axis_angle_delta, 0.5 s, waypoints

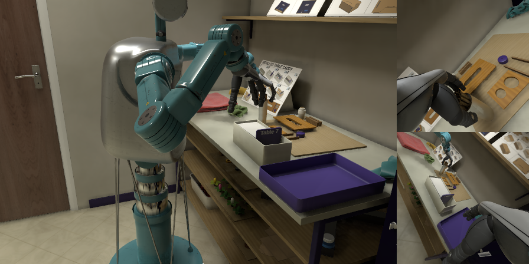R 338 -314 1123, 0 0 -100, 77 64 -1, 96, tips 15 -12 123, 21 106 124, 4 106 125. L 545 357 964, 0 0 -100, -99 -17 0, 58, tips 15 -10 124, 21 -83 125, 4 -83 125. Base. Camera 187 -1226 1375, 1 94 -34, 100 -2 0

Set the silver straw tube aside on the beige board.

right position: 0.0 0.0 0.0; thumb: 0.0 0.0 0.0; index: 0.0 0.0 0.0; middle: 0.0 0.0 0.0
left position: 0.0 0.0 -0.9; rotation: -0.25 -0.96 0.09 0.1; gripper: 5.6; thumb: 0.0 -0.2 0.0; index: 0.0 0.2 0.0; middle: 0.0 0.3 0.0
base: 0.0 0.0 0.0
